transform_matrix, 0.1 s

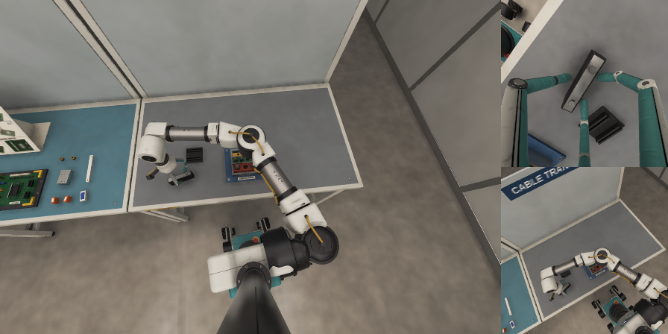R 472 261 49, 0 0 -100, 99 14 0, 52, tips 0 -33 199, 28 16 199, -28 16 200. Base. Camera 95 -14 945, 35 -8 -93, -23 -97 0
matrix: -0.140 0.990 0.004 0.472 0.990 0.140 0.003 0.261 0.002 0.004 -1.000 0.049; gripper: 0.052; thumb: 0.000 -0.033 0.199; index: 0.028 0.016 0.199; middle: -0.028 0.016 0.200
base: 0.000 0.000 0.000

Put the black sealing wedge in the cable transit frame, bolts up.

gripper: 0.046; thumb: 0.000 -0.028 0.199; index: 0.023 0.013 0.199; middle: -0.023 0.013 0.200
